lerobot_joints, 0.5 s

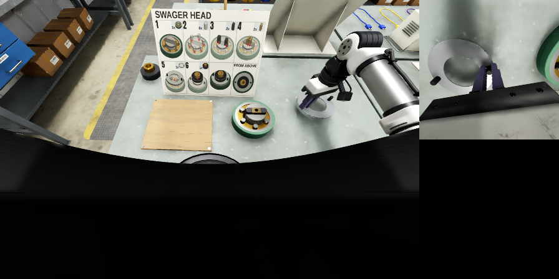R joints 94 99 -87 94 99 -93 -17, 612 -386 48, 0 0 -100, -31 95 1, 12. Torso joints 523. Base. Head 0 63. Camera 233 0 486, 45 0 -89, 0 -100 0
{"j1.pos": 93.6, "j2.pos": 98.5, "j3.pos": -86.9, "j4.pos": 94.0, "j5.pos": 99.0, "j6.pos": -92.6, "j7.pos": -17.3, "grip.pos": 11, "t1.pos": 523.4, "forward.pos": 0.0, "left.pos": 0.0, "turn_left.pos": 0.0, "pan.pos": -0.1, "tilt.pos": 63.0}

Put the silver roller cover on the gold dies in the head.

{"j1.pos": 93.5, "j2.pos": 100.5, "j3.pos": -84.8, "j4.pos": 93.2, "j5.pos": 100.9, "j6.pos": -94.6, "j7.pos": -17.6, "grip.pos": 0, "t1.pos": 522.3, "forward.pos": -0.2, "left.pos": 0.0, "turn_left.pos": 0.0, "pan.pos": 0.0, "tilt.pos": 63.0}
